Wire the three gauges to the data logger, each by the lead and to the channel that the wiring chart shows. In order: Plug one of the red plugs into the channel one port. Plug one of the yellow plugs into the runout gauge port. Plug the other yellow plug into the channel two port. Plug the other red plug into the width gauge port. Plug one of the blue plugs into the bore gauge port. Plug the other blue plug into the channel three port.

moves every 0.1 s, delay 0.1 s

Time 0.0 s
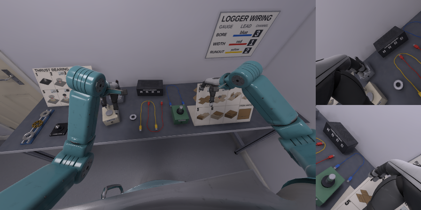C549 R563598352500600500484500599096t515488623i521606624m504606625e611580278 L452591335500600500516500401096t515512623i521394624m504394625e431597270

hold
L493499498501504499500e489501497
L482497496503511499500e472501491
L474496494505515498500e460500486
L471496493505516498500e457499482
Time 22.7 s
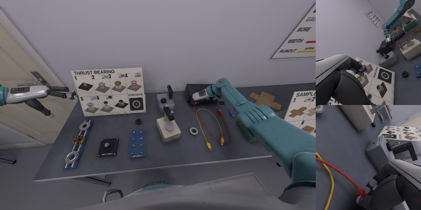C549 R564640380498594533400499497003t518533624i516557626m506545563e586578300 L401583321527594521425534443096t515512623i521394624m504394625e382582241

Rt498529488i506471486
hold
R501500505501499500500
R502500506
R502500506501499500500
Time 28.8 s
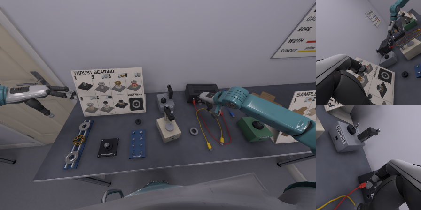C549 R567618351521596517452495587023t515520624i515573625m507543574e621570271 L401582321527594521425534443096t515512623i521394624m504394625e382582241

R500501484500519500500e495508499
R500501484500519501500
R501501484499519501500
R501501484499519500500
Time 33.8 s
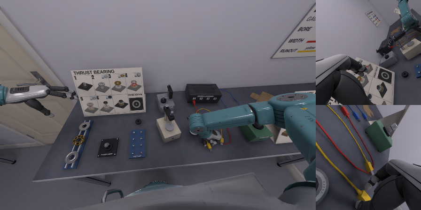C549 R570646306506598480599495509014t516526624i515567625m507543574e601562300 L401582321527594520425534443096t515512623i521394624m504394625e382582241

Rt499504500i500495500
Rt499504500i500495500
Rt499504500i500495500
Rt500504500i500495500
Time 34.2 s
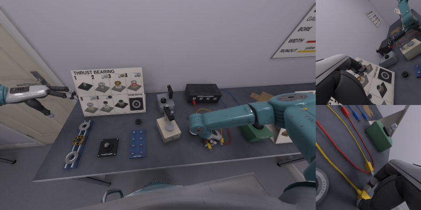C549 R570646306506598480599495509008t515530624i515562625m507543574e601562300 L401582321527594520425534443096t515512623i521394624m504394625e382582241

Rt500504500i500495500
Rt501505498i501494498
Rt502516495i503484494m500500498
Rt503526489i505475487m500500497
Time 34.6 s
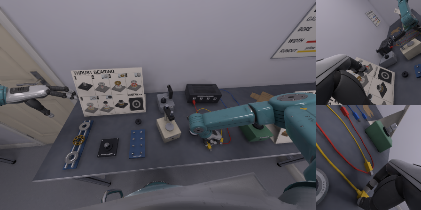C549 R570645306506598480599495509004t515532625i516559626m507543574e601562300 L401582321527594521425534443096t515512623i521394624m504394625e382582241

Rt503529488i505473487
Rt503529488i505473487m500500497
Rm500500497
Rm500500497
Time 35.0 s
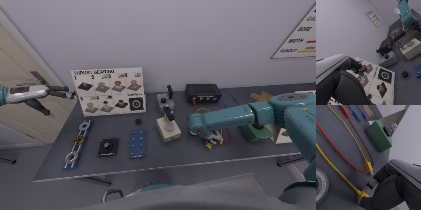C549 R570646306506598480599495509002t515533624i516558625m507543571e601562300 L401582321527594521425534443096t515512623i521394624m504394625e382582241

Rm500500497
R500499500
R500494500t504528488m500500497
R500488501
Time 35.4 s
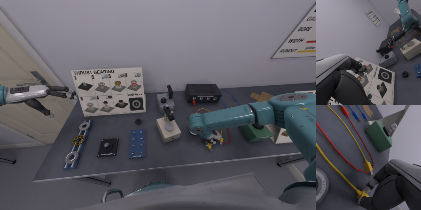C549 R570645306506598480599495509002t515533624i516558625m507544567e601562300 L401582321527594520425534443096t515512623i521394624m504394625e382582241

R500483503m500500497
R500479504500499500500
R501476506500493500500
R501474508500486500500m500501498
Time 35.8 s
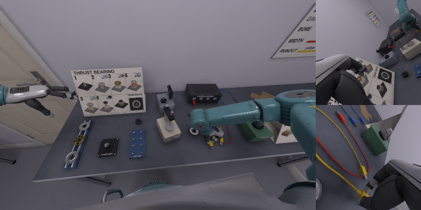C549 R570637307506598480599496511002t515534624i516558625m507544564e603559300 L401582321527594521425534443096t515512623i521394624m504394625e382582241

R502475511500482500500e506481500
R502477513500481500500
R502481513499481500500
R501485513499481500500
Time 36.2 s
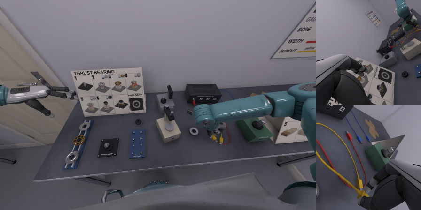C549 R571627313512598482592496539003t515534624i516558625m507545563e606551299 L401583321527594521425534443096t515512623i521394624m504394625e382582241

R500490513500481500500
R499494512501481500500
R499496512500480500500
R499496512500480500500
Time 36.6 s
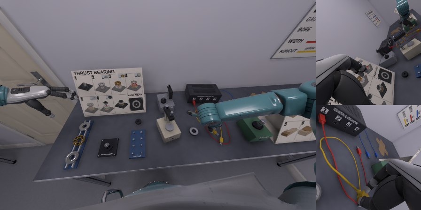C549 R571624318516598486578496563003t515534624i516558625m507545563e609548298 L401583321527594520425534443096t515512623i521394624m504394625e382583241

R499497512500480500500e507491495
R499497511500481500500
R499497511500481501500
R498497511501480501500
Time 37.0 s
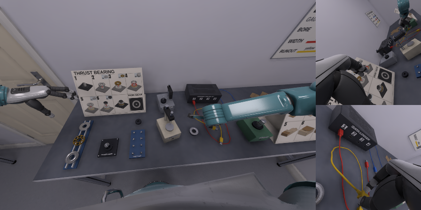C549 R571623323519598491557496582003t515534624i516558625m507545563e612545295 L401583321527594521425534443096t515512623i521394624m504394625e382582241

R498497511501480500500
R498497511500481500500
R497498511500481500500
R496498511500480501500
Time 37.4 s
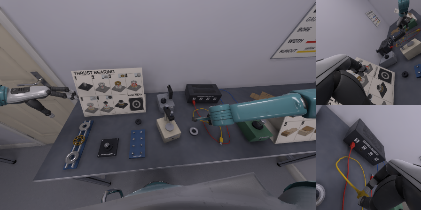C549 R570621327521598496535496594003t515534624i516558625m507545563e615543292 L401583321527594521425534443096t515512623i521394624m504394625e382582241

R495499512500480501500
R495500512500481500500
R495501511500481500500t505528488
R494501511501480501500
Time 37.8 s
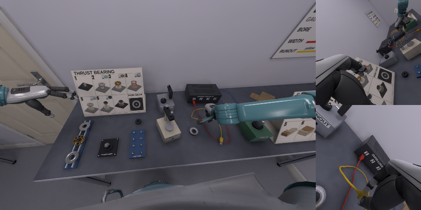C549 R568621333521598503503496600003t515534624i516558625m507545563e619542287 L401583321527594520425534443096t515512623i521394624m504394625e382582241

R494501510501480501500
R494501510500481500500e509505488
R494502510500481500500
R494502511500481501500
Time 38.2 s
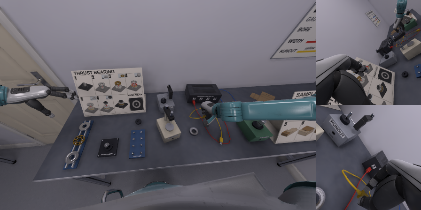C549 R565622338519598509475496597003t515534624i516558625m507545563e622543282 L401583321527594520425534443096t515512623i521394624m504394625e382582241

R493501511500480501500
R493502511500480500500
R493502511501480500500
R493502510500481501500
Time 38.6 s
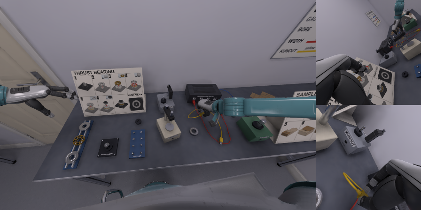C549 R562623343516598514448496586003t515534624i516558625m507545563e623542282 L401582321527594521425534443096t515512623i521394624m504394625e382582241

R493502510500481501500
R492502510500480500500
R491504510500480500500e494499509
R490505510500481500500e493501510
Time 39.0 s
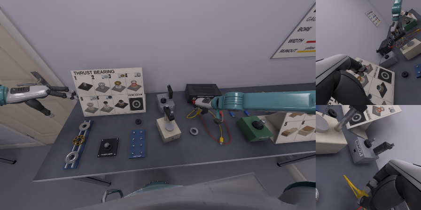C549 R558624347511598518426496568003t515534624i516558625m507545563e621541285 L401582321527594521425534443096t515512623i521394624m504394625e382582241

R488507508500481500500e491501513
R486508508500480500500e487498517
R486509508500480500500e486499517
R486508508500481500500e487506514
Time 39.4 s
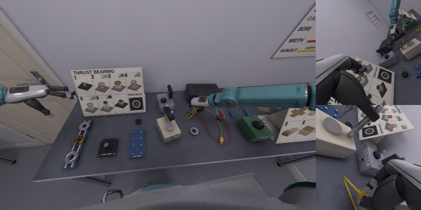C549 R553627350505598520411496545003t515534624i516558625m507545563e616541291 L401582321527594521425534443096t515512623i521394624m504394625e382582241

R486510506500481500500
R485510506500480501500
R485510506500480501500
R485509506501480500500
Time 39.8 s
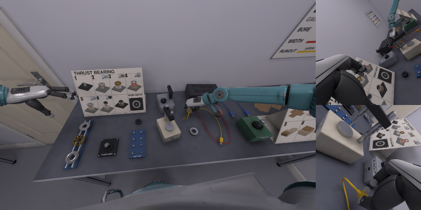C549 R547631353500598520403496522003t515534624i516558625m507545563e612546294 L401583321527594520425534443096t515512623i521394624m504394625e382582241

R485509506501480500500
R485509507501480501500
R486509507500480501500
R486509507500481500500
